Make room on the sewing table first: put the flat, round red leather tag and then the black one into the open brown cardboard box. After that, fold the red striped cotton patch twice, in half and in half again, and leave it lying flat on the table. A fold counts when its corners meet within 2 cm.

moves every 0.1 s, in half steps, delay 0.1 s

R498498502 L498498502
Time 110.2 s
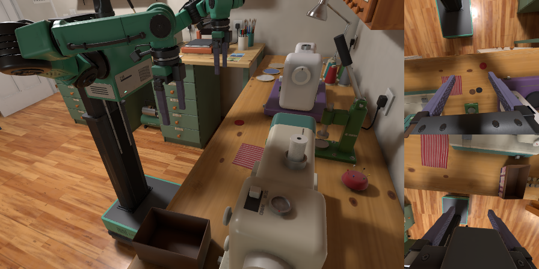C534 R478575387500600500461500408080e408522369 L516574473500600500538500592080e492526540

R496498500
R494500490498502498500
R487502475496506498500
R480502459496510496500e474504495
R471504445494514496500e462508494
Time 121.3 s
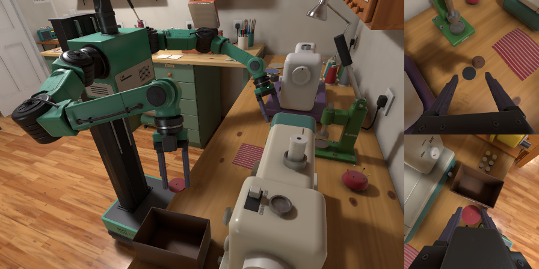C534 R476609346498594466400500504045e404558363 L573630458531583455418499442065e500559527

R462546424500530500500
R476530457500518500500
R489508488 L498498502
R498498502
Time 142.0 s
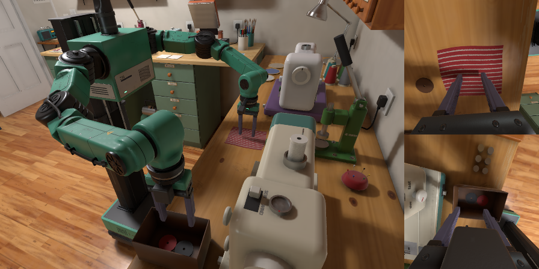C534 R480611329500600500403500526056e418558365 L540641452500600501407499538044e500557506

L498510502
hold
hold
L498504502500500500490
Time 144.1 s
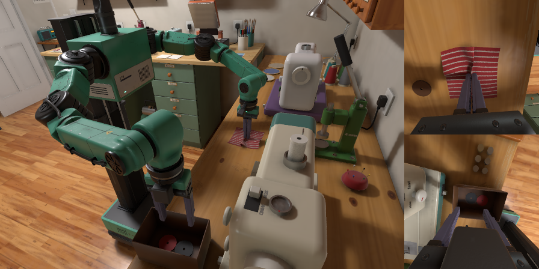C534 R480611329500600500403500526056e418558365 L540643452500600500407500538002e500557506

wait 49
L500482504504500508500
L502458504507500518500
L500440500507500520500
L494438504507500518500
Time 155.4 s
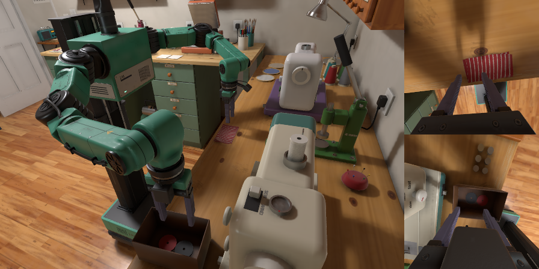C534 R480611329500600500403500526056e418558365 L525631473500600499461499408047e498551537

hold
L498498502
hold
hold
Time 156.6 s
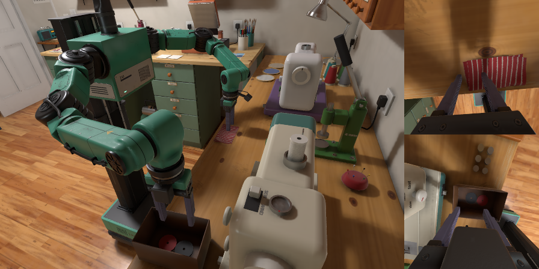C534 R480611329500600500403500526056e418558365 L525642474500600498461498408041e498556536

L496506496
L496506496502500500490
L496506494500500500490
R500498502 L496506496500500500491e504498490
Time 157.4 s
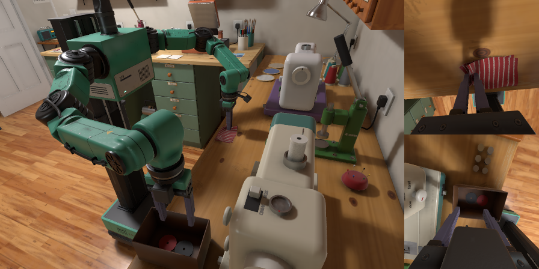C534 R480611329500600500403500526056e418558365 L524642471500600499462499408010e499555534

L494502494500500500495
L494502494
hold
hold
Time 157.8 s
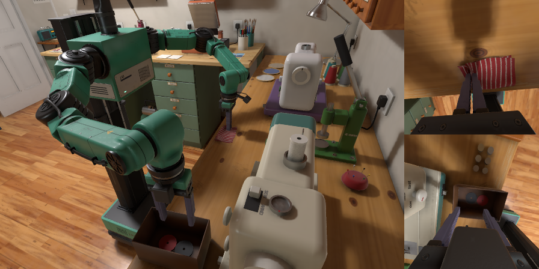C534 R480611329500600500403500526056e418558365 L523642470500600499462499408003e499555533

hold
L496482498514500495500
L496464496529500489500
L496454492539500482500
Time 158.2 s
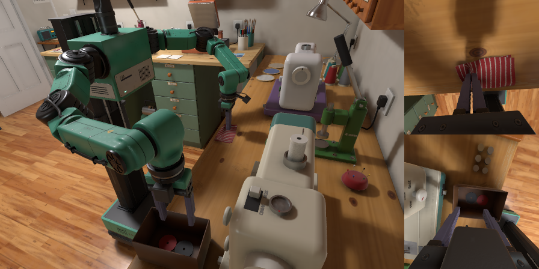C534 R480611330500600500403500526056e418558365 L523639469504599510462510408003e500553528

L494452490543500480500
L493454488547500480500
L493456486549500480500
L489464481543500482500
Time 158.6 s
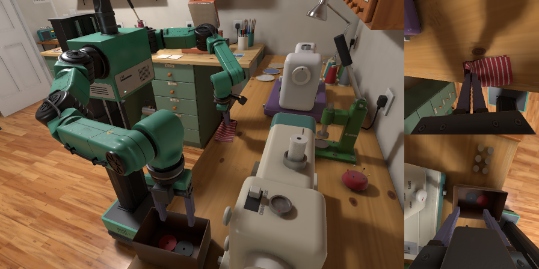C534 R480611329500600500403500526056e418558365 L522630466517589542466545418003e501548507

L485472473533500484500
L482488469525500489500
L482504465516500493500
L484520467508500496500
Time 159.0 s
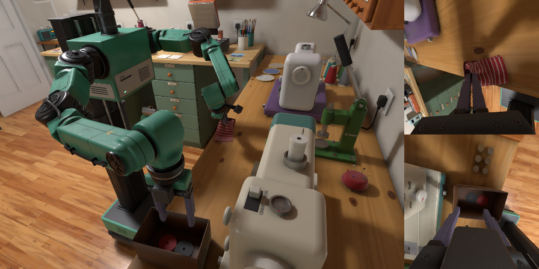C534 R480611329500600500403500526056e418558365 L518627459524577559470563429003e495551489

L487528473
L491520486
hold
hold
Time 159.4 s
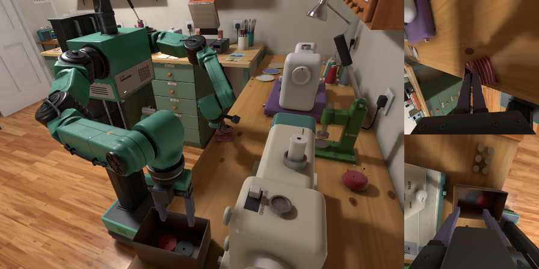C534 R480611329500600500403500526056e418558365 L517631455525576560471565430003e492555484

hold
hold
L498506500498490500500
L496512498498478500500
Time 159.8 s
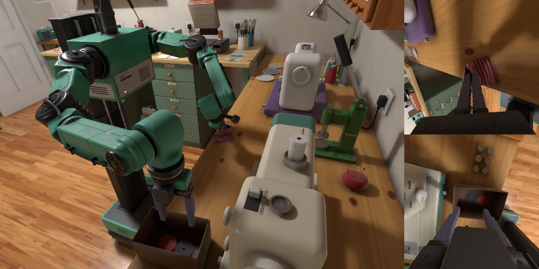C534 R480611329500600500403500526056e418558365 L517632455523577560473564428003e492555484

L494514498496474502500
L494514498496474500500
L494514500496474500500
L492512500496476500500
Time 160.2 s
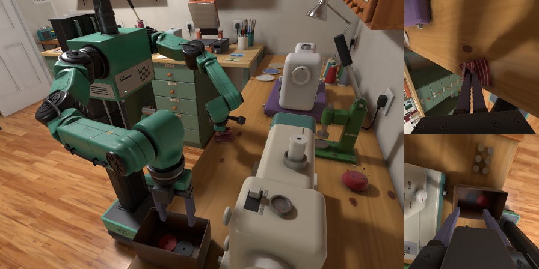C534 R480611329500600500403500526056e418558365 L516635454510578562487562423003e489560480

L494506500498486500500
L498502502
hold
hold
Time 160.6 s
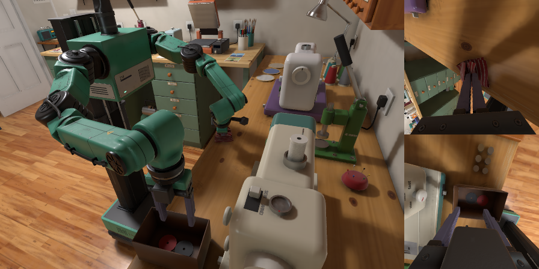C534 R480611329500600500403500526056e418558365 L515636454506579562492562422003e488561479

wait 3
L498498504
hold
hold
L498504506500498500500
L498510506500496500500
L498512506500496500500
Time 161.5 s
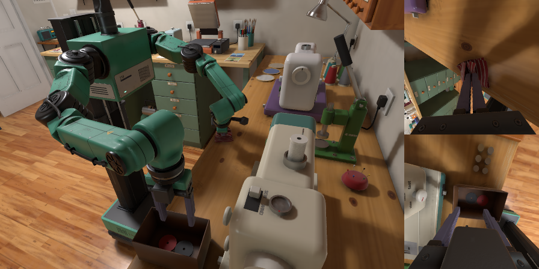C534 R480611329500600500403500526056e418558365 L515637454506579562493562422003e487562479

L498510506498496500506
L498504504
L498498502498498500515
L498494498
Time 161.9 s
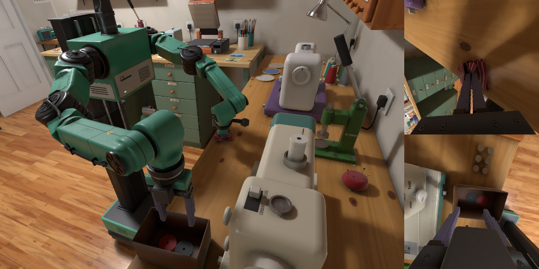C534 R480611329500600500403500526056e418558365 L515639454504579561495561421018e487563479

L498492498498500500509
L498492500
L498492500
hold
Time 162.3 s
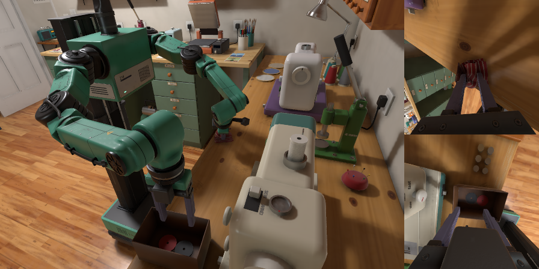C534 R480611329500600500403500526056e418558365 L515638453504580561495561421027e487562479

hold
hold
hold
L500500506486500501505
L500502506474500501511
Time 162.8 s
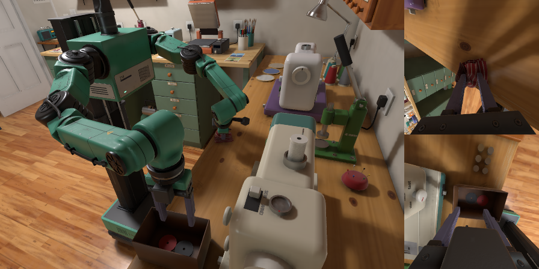C534 R480611329500600500403500526056e418558365 L515637453504582558495558419027e489561482

L502500508470500501500
L500500508470500501500
L500502504470500503500
L500504502472500503500
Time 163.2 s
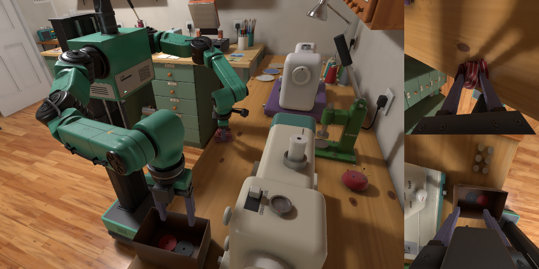C534 R480611329500600500403500526056e418558365 L516638454503592538494538408038e498557497

L500506502472498503500
L498508502472498503500
L498504502482500503500
hold
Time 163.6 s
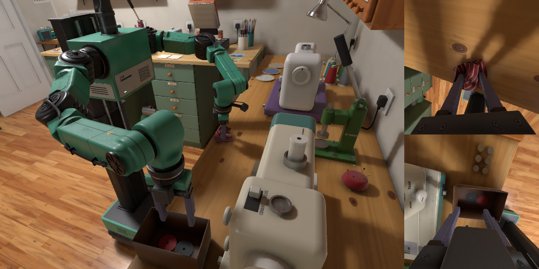C534 R480611329500600500403500526056e418558365 L516640454501598521494521402038e500557508

hold
hold
hold
hold
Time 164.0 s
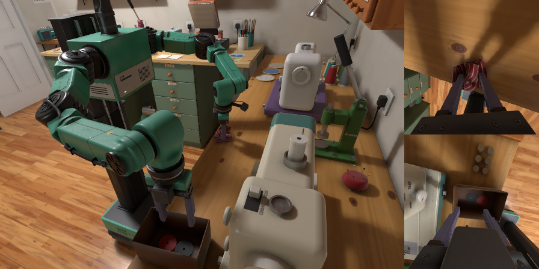C534 R480611329500600500403500526056e418558365 L516640454501598521494521402038e500557508

L498498496
L497498488498500498500
L497498484
L497498484498500500500
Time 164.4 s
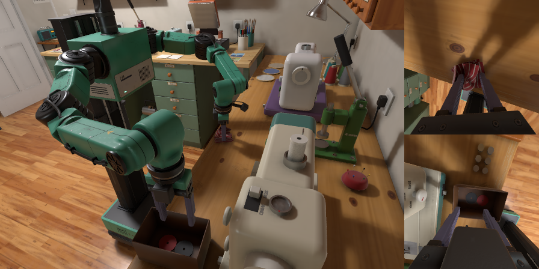C534 R480611329500600500403500526056e418558365 L516640452502598520494520402038e500557506

L497498486
L497498486498500500500
L499498484496500500500
L499498486
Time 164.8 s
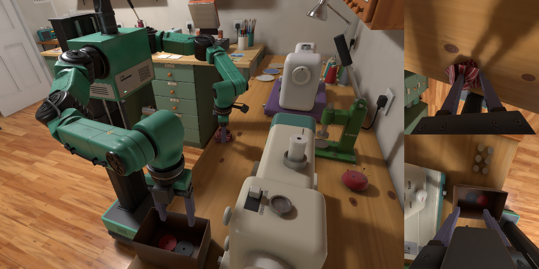C534 R480611329500600500403500526056e418558365 L516639448501598519494519402038e499558503

L497500486
L497500486498500500500
L498498492
hold
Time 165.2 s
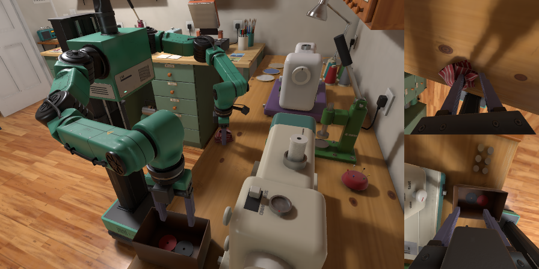C534 R480611329500600500403500526056e418558365 L515639445501598518494518402038e499558501

hold
hold
hold
L500488502
L498476500
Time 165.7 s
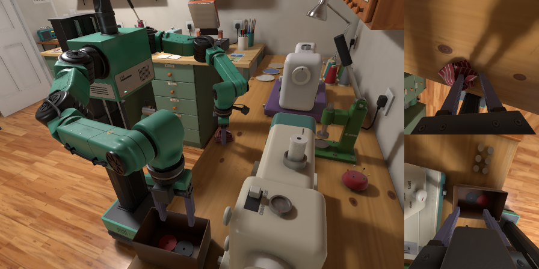C534 R480611329500600500403500526056e418558365 L515639445501598518494518402038e499558501

L498468500
L500466506496500500504
L503466518488500501500
L505462530482500501504
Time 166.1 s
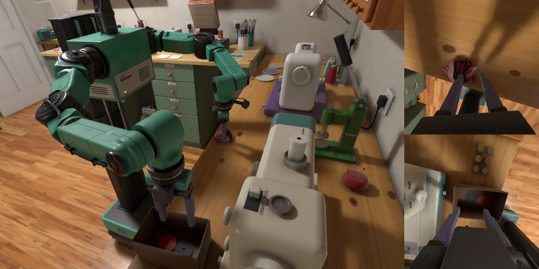C534 R480611329500600500403500526056e418558365 L516632446501599514494514401042e500554506

L508460536478500501500
L506462534480500503500e503478570
L503476522488500503500e500484540
Le499500514
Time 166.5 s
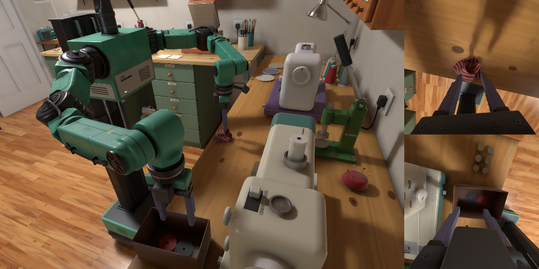C534 R480611330500600500403500526056e418558365 L517625452501600500494500400044e501550521

L498498500
hold
hold
hold
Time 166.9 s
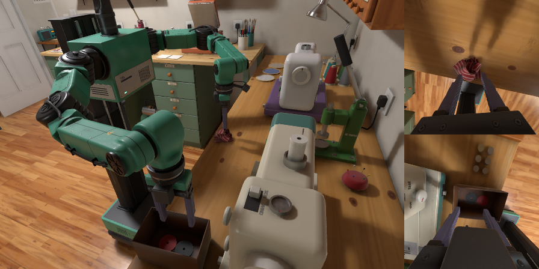C534 R480611329500600500403500526056e418559365 L517624452500600500494500400044e501550521

L490512508500522500500
L482526511500542500503
L482532509500544500500
L484530509500536500500
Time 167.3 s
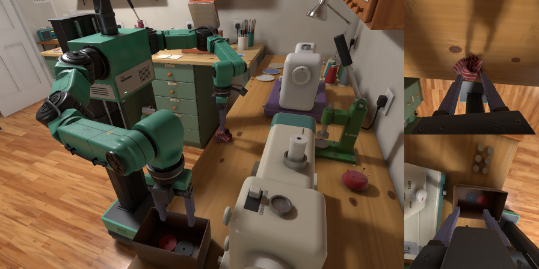C534 R480611329500600500403500526056e418559365 L515629453500600500471500404047e501552522

L488528507500522500500
L496526504
L498524502
L498524502498500500488
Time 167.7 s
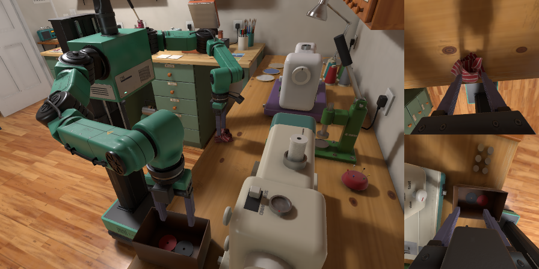C534 R480611329500600500403500526056e418559365 L513635453500600500461500408047e501555522

L500514502
hold
hold
L498498502500500500490
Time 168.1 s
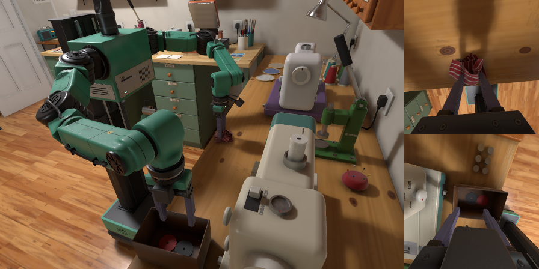C534 R480611329500600500403500526056e418559365 L513637453500600500461500408035e501556522

hold
L498498502500500500497
hold
L498500502500500498490
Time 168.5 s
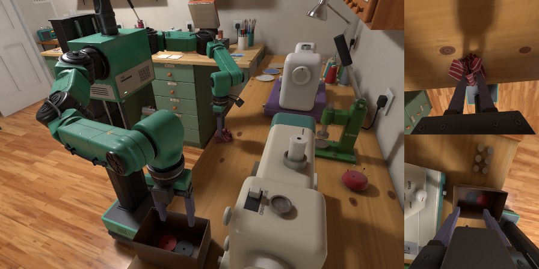C534 R480611329500600500403500526056e418559365 L513637453500600500461500408022e501556521

hold
L500498502500500500500
hold
L498498502500500500494
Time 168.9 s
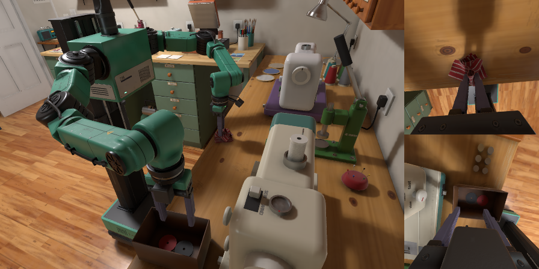C534 R480611329500600500403500526056e418559365 L513637453500600500461500408012e501556521

L498500502500500500494
hold
hold
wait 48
L500486508491488480500
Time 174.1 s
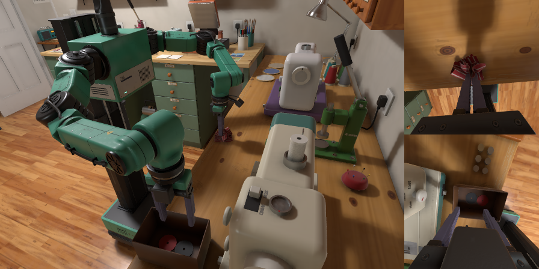C534 R480611329500600500403500526056e418559365 L513637453500600500461500408004e501556521

L501476514482476463500
L499470516478472457500
L501470516478470459500
L503476518476466467500
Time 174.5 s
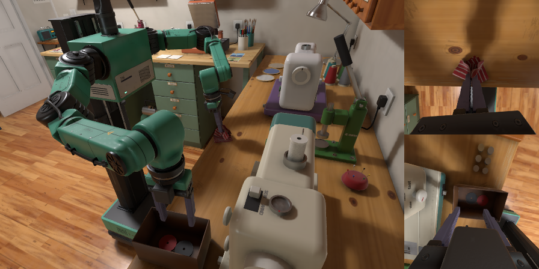C534 R480611329500600500403500526056e418559365 L514633456527596490477496403003e500551531

L505484520475462475500
L507488524471458485500
L509492526468454492500e488508535
L509494528468454494500e488508533
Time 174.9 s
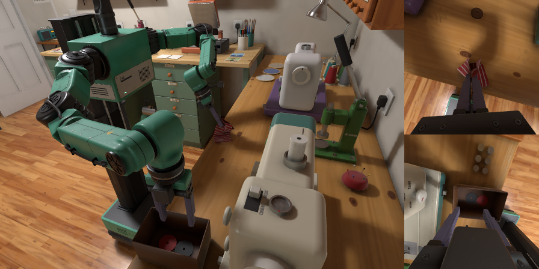C534 R480611329500600500403500526056e418558365 L515629460546587482504478403003e497552539

L507496526470458493500e489506525
L503498516482474497500e493510518
L500498506e498504504
L500498502500498500500
